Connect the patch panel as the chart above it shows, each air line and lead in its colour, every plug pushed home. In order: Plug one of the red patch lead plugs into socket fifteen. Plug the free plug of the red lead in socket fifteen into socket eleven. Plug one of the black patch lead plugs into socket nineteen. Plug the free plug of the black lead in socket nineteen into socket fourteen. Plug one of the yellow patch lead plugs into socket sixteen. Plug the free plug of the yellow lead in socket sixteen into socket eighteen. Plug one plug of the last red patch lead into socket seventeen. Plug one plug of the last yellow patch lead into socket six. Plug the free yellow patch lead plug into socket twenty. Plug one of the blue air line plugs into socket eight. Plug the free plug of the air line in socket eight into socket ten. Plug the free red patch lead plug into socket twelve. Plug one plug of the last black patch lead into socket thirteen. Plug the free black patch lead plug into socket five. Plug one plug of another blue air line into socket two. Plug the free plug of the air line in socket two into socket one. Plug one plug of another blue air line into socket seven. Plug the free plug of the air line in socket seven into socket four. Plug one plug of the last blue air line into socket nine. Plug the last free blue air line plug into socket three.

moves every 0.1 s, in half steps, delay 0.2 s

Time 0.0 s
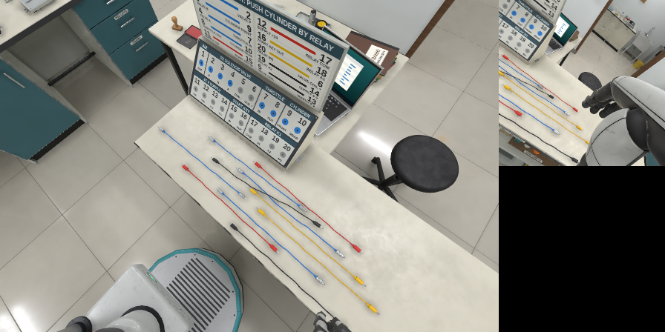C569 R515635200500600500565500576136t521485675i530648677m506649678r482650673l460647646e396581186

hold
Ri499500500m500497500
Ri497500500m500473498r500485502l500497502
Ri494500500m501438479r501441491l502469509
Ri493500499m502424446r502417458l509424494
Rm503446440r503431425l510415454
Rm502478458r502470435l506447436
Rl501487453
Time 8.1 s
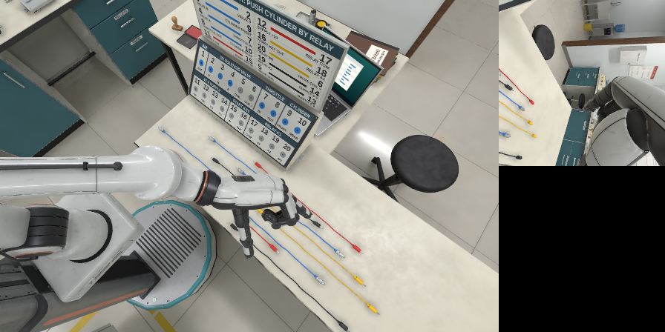C569 R509640264544567440583495556097t521484675i522643678m509562605r486557594l470556585e359561262

R505548564537490503500
R501548558541492506500
R499546552544496509500
R496546546546500512500
R495544543546502514500
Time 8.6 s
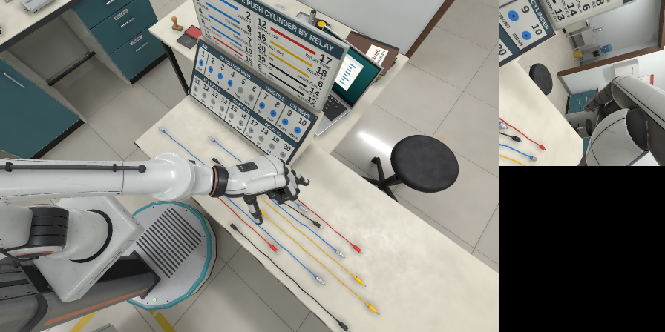C569 R511652282548581466578479559097t521484675i522643678m509562605r486557594l470556585e364562263

R492542540548504518500
R493536537547504521500
R492530535545504521500
R490528534542504520500
R490522534542502520500
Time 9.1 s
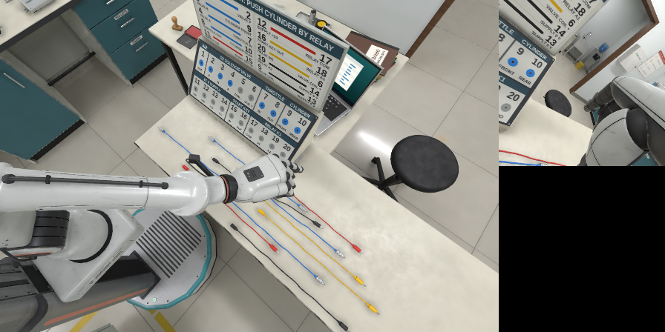C569 R509666297533594506584468544097t521484675i522643678m509562605r486557594l470556585e375564263

R488520535540498521500
R488518535536496522500
R483518534533494524500
R482516532529490521500
R479514529524486519500
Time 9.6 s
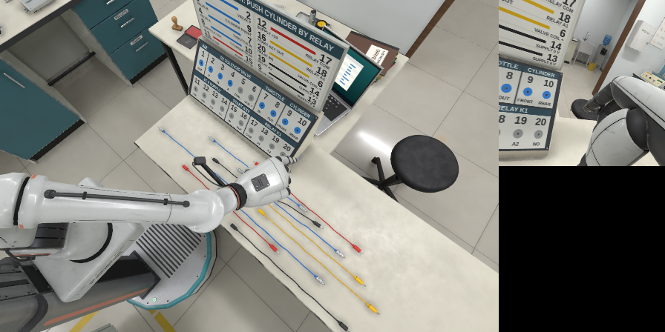C569 R505672309513590541590472533097t521484675i522643678m509562605r486557594l470556585e385567262

R476512526520484518500
R474512523517482517500
R475512518515482516500
R473512515511482513500
R475510512509482512500
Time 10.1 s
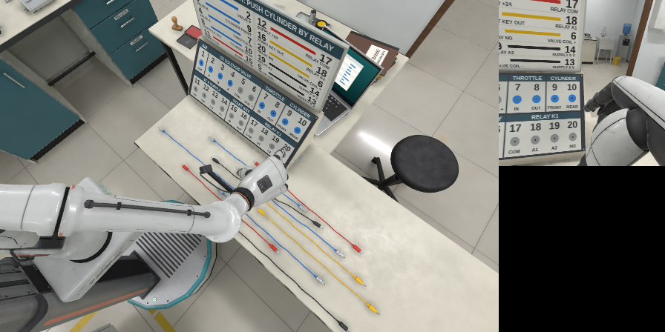C569 R499675317493582557590480539097t521484675i522643678m509562605r486557594l470556585e393571262

R473512508506482510500
R476510505504484509500
R475510503504486509500
R479508502504486509500
R481506501503488507500
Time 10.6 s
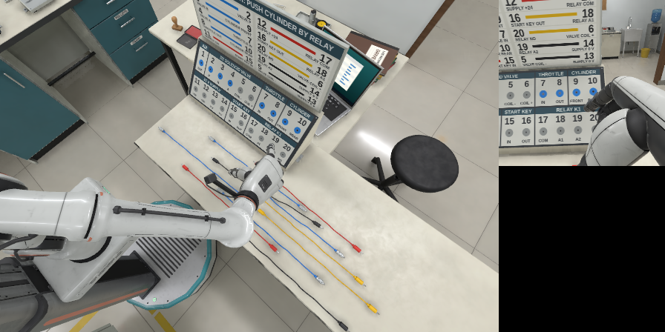C569 R491679320473575560584487553097t521484675i522643678m509562605r486557594l470556585e401575261

R485506499502490506500
R485504499502492506500
R489504498501494504500
R491502499501496502500
hold
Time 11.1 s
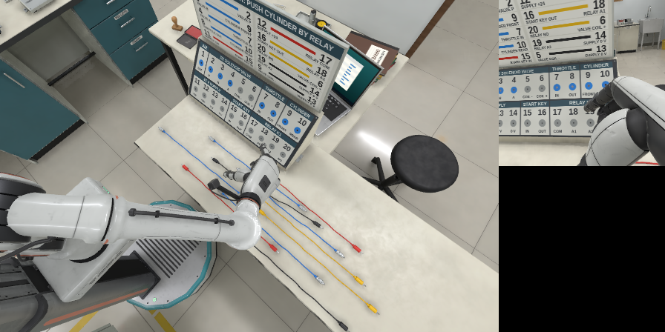C569 R486681320463572559579491561097t521484675i522643678m509562605r486557594l470556585e405578260

R496498500500498500500
hold
hold
hold
hold
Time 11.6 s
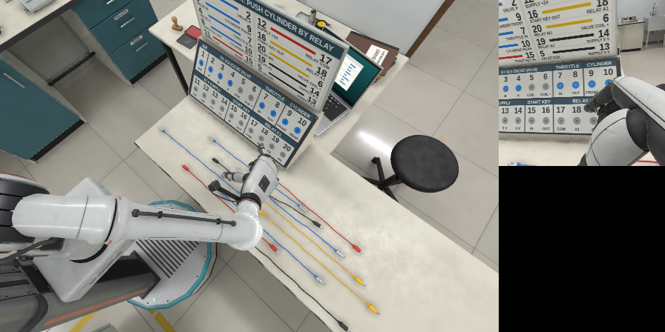C569 R485681320461572558578491563097t521484675i522643678m509562605r486557594l470556585e405578260

hold
hold
R496496500
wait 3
R503510503t500503501i500499500
R507522508t500509501i500493500
R511534513t500511501i500491499
R514540514t500512500i500492499
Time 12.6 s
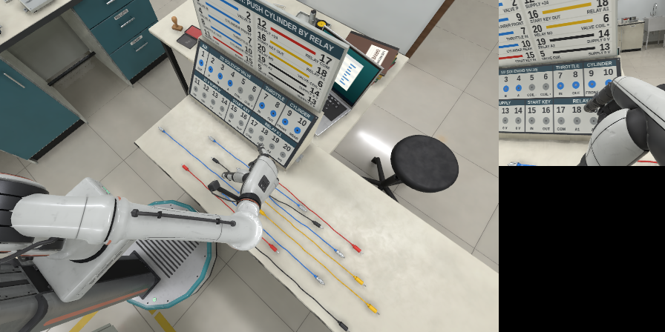C569 R485683321461572558577491563094t522486676i522640679m509562605r486557594l470556585e407579261

R516542513500502500500t500512500i500492499
R516542513t500513500i500488500
R514542514t500513500i500487500
R513542517t500512500i500487500
R512540515t500511500i500488500
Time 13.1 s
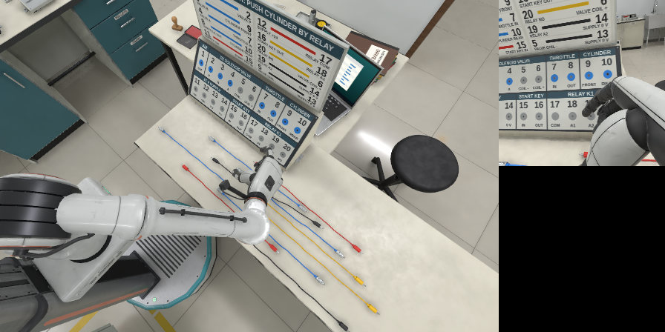C569 R490694324461571558578492563065t522507677i522623678m509562605r486557594l470556585e415587262

R512540515t500510500i500488500
R509542513t500510500i500488500
R509542513t500510500i500489500
R509542513t500510500i500489500
R509540513t499510500i499490500
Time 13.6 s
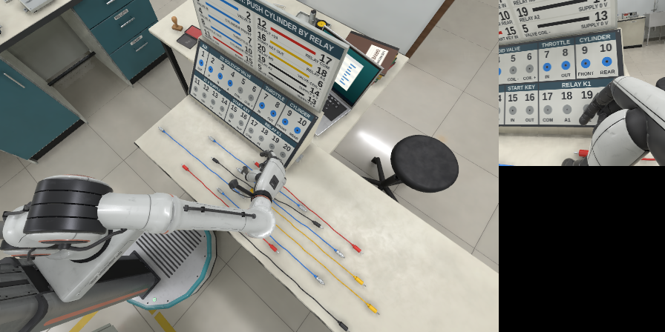C569 R494706329461571558578492563038t522524677i522604678m509562605r486557594l470556585e423595264

R506530510t500510500i499495500
R504518505t500501500i500499500
R501508502t501509498i501489497m500500498r500500498l500500498
Rt500501500i500498500m500500501r499500500l500500499
Rt500503500m500500501r500500501
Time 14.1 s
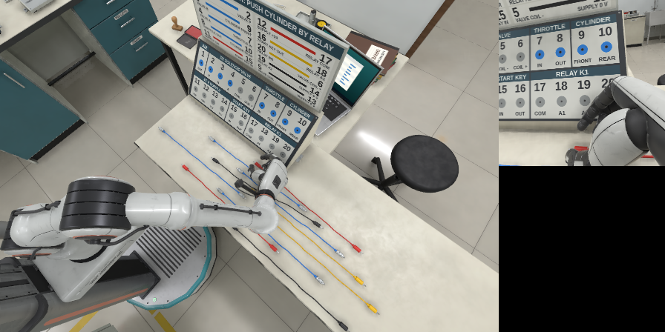C569 R496715331461571558578492562021t521535677i522594678m509562605r486557594l470556585e427601266

Rt499501501r500500501
R497498499t501508498i501492498m500500498r500501498l501500499
R497500499498500501500t500501500i500498500m500501500r500501500l501500500
R500504500496500501500t500503500i500497500m500500501
R500508500497500503500i499499501r500500501l500500501
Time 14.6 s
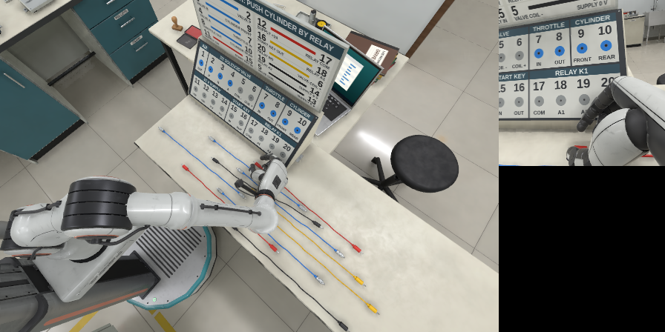C569 R496715331461572558578492562010t522543676i523588677m509562604r486557593l470556584e427601266

R500510500495502504500
R498510501494502502500t500503500i500498500
R499510503494500502500t500507499i501492498m500500499r500500499l500500499
R501510502495500504500t501520494i503480493m500500496r500500496l500500497
R500508500497502503500t500499500i500501500m500501500r500499500l501500500
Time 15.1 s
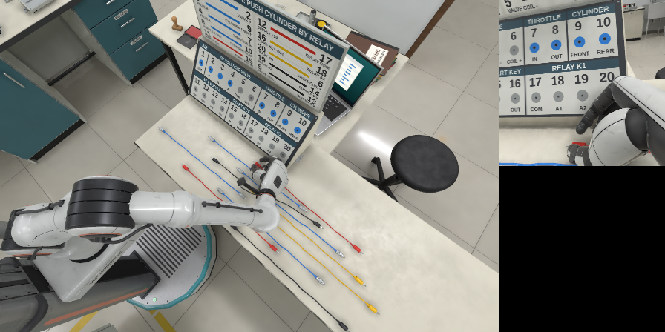C569 R497718332460573555579497562007t522545676i522586678m509562606r486557594l470556585e428602267

R500506500496502501500t500505499i500497499m500500499r500500499l501500499
Rt499492503i498511503m500500502r500500502l500500502
R498500501i499507502
hold
hold
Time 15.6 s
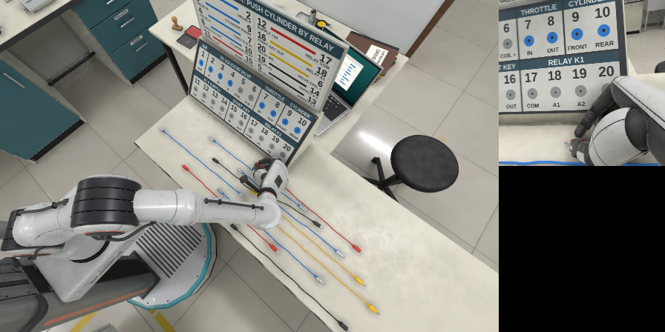C569 R497721332458573553579500561000t522553675i523578676m509562604r486557592l470556583e428603267

Rl501500500
hold
R497500499
R497502499
R497504499
R497504499
R497504499
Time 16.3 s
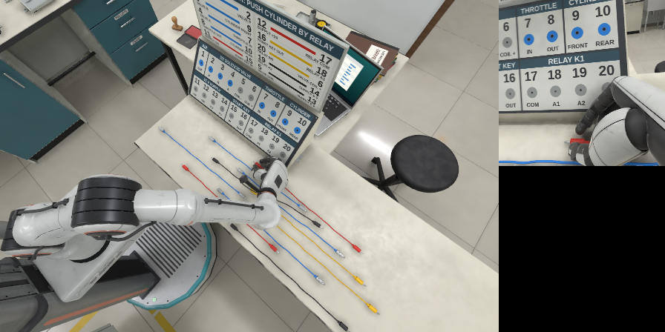C569 R497721332458574553579500561005t521547676i522585678m509562605r486557594l470556584e428604268

R497502499
R497504499
R496506501
R498498501
R496496501
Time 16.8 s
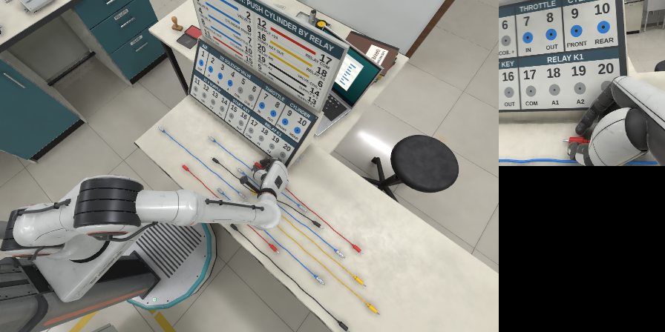C569 R497722331458574553579500561005t523547677i522585678m509562605r486557594l470556584e429604267

Rt498499500
hold
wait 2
R497500499499500503500
hold
R498500501497500503500
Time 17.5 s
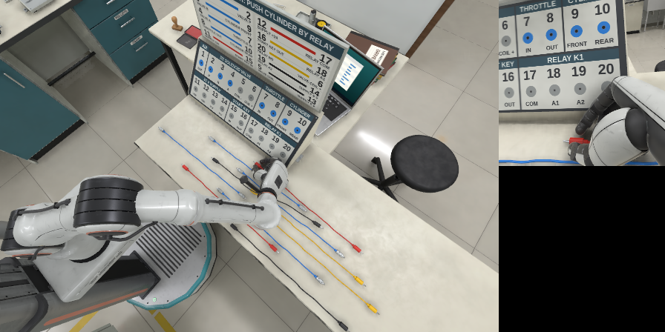C569 R497722332458574553579500561005t522547676i522585678m509562605r486557594l470556584e429604268

R498500501497500503500
R498500501497500503500
R498502501497500503500t498499501
R498502501497500503500t499500500
R496502500497500503500i499502501
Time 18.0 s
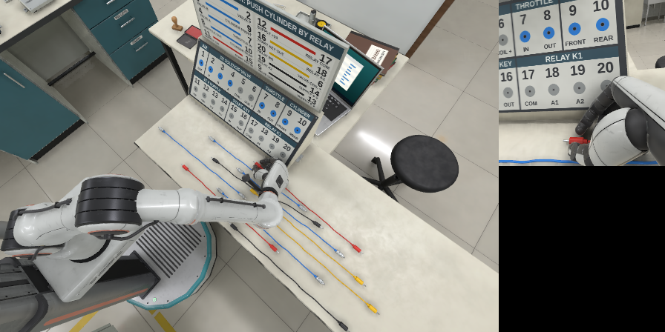C569 R497722332456573552579505561005t521547676i523585678m509562605r486557594l470556584e429605268

hold
Rt501500500i499503501
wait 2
Rt500505500i500496500
hold
Rt500505500i500495500
